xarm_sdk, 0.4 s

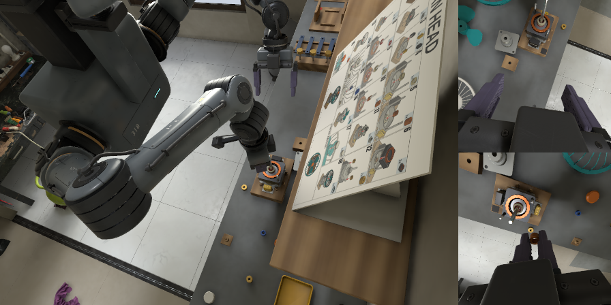R 439 -43 188, 0 0 -100, 50 -86 0, 15. L 413 190 216, 9 -49 -87, -98 -17 0, 94. Base. Camera 631 -364 907, -34 40 -85, 91 36 -20
right.set_servo_cartesian([438.7, -42.8, 188.2, -180.0, 0.2, 30.2])
right.set_gripper_position(132)
left.set_servo_cartesian([412.5, 190.4, 215.8, -179.9, -30.0, -80.0])
left.set_gripper_position(846)
base.move(0.0, 0.0, 0.0)

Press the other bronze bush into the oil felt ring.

right.set_servo_cartesian([445.7, 0.8, 194.3, -179.9, 0.0, 30.2])
right.set_gripper_position(0)
left.set_servo_cartesian([412.3, 190.4, 215.6, -179.9, -30.1, -80.0])
